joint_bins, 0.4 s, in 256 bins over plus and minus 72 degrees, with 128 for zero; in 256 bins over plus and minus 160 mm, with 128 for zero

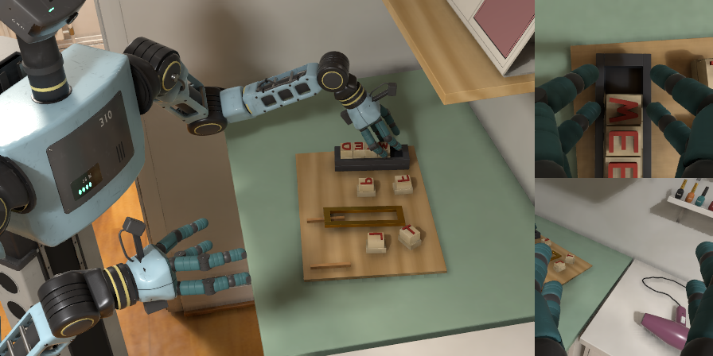R joints 12 33 9 131 -90 61 -131, 465 -136 361, 53 85 -7, 83 -49 28, 112, tips 19 -66 131, 19 66 131, -19 66 131, -19 -66 131. L joints -11 36 37 104 36 -80 95, 424 582 70, 49 23 -84, 44 -90 1, 40, tips 19 28 131, 19 -28 131, -19 -29 131, -19 29 131. Torso joints 705. Base. Camera 996 -806 1141, -43 66 -61, 87 49 -8

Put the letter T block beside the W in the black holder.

128 128 128 128 128 128 128 255 128 128 128 128 128 128 128 128 128 128 128 128 130 130 128 131 128 124 130 97 128 128 128 128 128 128 128 128 128 128 128 128 128 128 128 128
